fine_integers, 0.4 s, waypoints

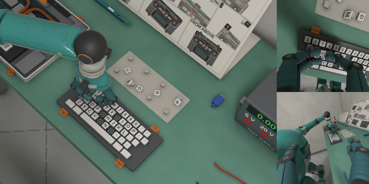R 347 -253 204, 3 99 -10, 95 -6 -31, 126, tips 0 -75 146, 12 74 147, -12 74 147. L 448 220 24, 0 0 -100, 22 -98 0, 7, tips 0 14 130, 12 -12 131, -12 -8 129. Base. Camera 72 -194 1083, 39 28 -88, 66 -75 5
34688,-25317,20403,-14459,-10138,-9494,12610,0,-7488,14559,1152,7361,14675,-1151,7361,14675,44834,21978,2353,31185,3462,25,684,0,1366,13025,1152,-1248,13114,-1151,-808,12928,0,0,0

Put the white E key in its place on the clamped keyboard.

34697,-25318,20389,-14460,-10142,-9497,12610,0,-7487,14560,1151,7360,14675,-1151,7360,14675,44562,21904,2253,31245,2829,36,0,0,1061,12846,1151,-712,12860,-1151,-767,12917,0,0,0
